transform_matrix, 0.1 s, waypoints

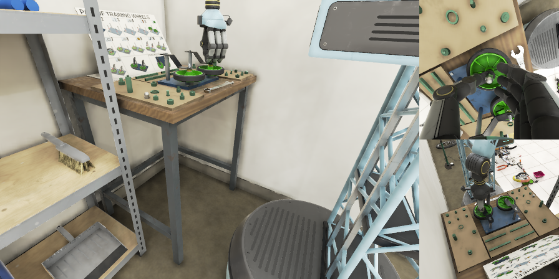R 596 -252 903, 0 0 -100, -86 50 0, 31, tips 0 -27 176, 30 24 178, 0 27 178, -30 24 178. Base. Camera 149 585 1012, 40 -78 -49, -88 -48 3
matrix: -0.503 -0.864 0.001 0.596 -0.864 0.503 0.001 -0.252 -0.001 0.000 -1.000 0.903; gripper: 0.031; thumb: 0.000 -0.027 0.176; index: 0.030 0.024 0.178; middle: 0.000 0.027 0.178; ring: -0.030 0.024 0.178
base: 0.000 0.000 0.000

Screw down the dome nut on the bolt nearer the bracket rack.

matrix: -0.337 -0.942 0.001 0.596 -0.942 0.337 0.001 -0.252 -0.001 -0.001 -1.000 0.903; gripper: 0.029; thumb: 0.000 -0.028 0.176; middle: 0.000 0.025 0.178
base: 0.000 0.000 -0.001
